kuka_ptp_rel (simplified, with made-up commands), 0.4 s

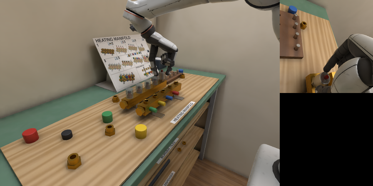R joints -2 29 71 -75 125 78, 627 -108 108, -1 0 -100, -50 -87 0, 22, tips 20 36 177, 21 96 178, 9 63 93, -14 58 83, -31 59 75. Torso joints 325. Base. Camera 209 499 321, 63 -66 -41, -73 -68 -2

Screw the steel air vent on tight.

PTP_REL {A1 -0.08, A2 -15.19, A3 20.96, A4 10.57, A5 -37.07, A6 -10.17}
GRIP(22.5)
SET_thumb({thumb_x -0.1, thumb_y 2.0, thumb_z 0.0})
SET_middle({middle_x -0.1, middle_y -1.5, middle_z 7.3})
SET_ring({ring_x 0.2, ring_y 0.2, ring_z 6.4})
SET_little({little_x 0.4, little_y -1.4, little_z 5.8})
